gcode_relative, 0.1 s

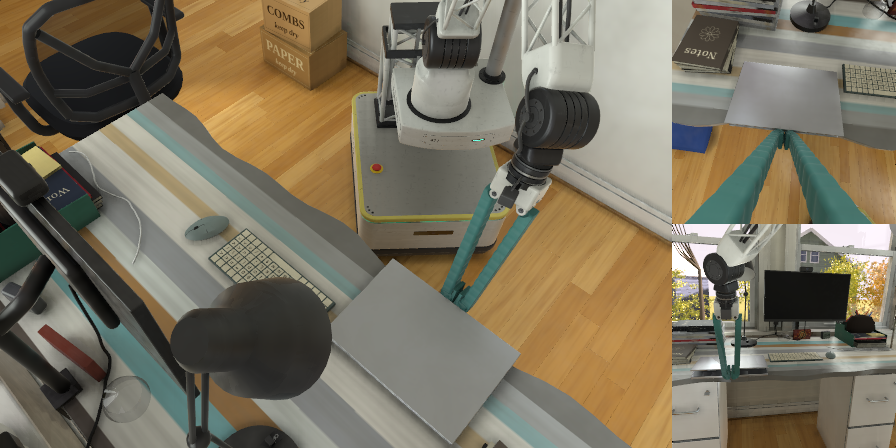R 874 -112 35, 21 -22 -95, -71 -70 0, 0. Camera 1375 -379 976, -59 2 -81, 3 100 0

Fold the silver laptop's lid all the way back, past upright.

G91 G1 X2.0 Y-0.2 Z8.1 A-0.9 B-0.8 C0.5 S0.2
